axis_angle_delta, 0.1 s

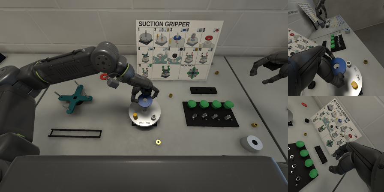R 376 -404 223, 0 -1 -100, 91 42 0, 28, tips 12 19 105, 20 59 105, 5 59 105, -8 34 55, -18 33 50. L 326 -6 144, -36 -9 -93, -25 97 0, 32, tips 13 -9 93, 13 -69 92, 5 -38 53, -9 -36 47, -19 -35 43. Base. Head 0 57. Camera 122 -1 496, 54 0 -84, 0 -100 0

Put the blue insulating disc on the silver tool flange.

right position: 0.0 0.0 0.0; rotation: -0.86 0.47 -0.21 0.1; thumb: 0.0 0.0 0.0; index: 0.0 0.0 0.0; middle: 0.0 0.1 0.0; ring: 0.0 0.0 -0.1; little: 0.0 0.0 -0.1
left position: 0.1 0.1 -0.2; gripper: 1.7; thumb: 0.0 -0.9 -0.1; index: 0.1 0.8 -0.2; middle: 0.0 0.0 0.0; ring: 0.0 0.0 0.0; little: 0.0 0.0 0.0
base: 0.0 0.0 0.0
